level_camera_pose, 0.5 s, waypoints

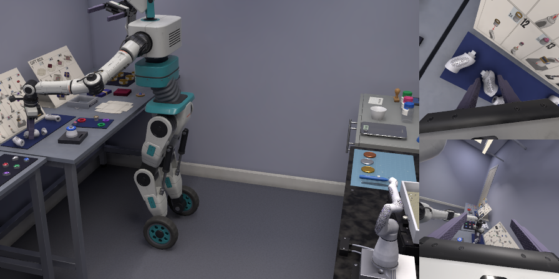R -580 498 2862, -55 7 -83, -82 -21 52, 128. L -887 1013 2459, -18 97 14, -40 -20 89, 50. Base. Camera 1041, 0 39 92, 100 0 0
R355624965445507417418479552128 L278753865482597514460480589050 B500500500

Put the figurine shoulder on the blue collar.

L278752865482597514460480589025
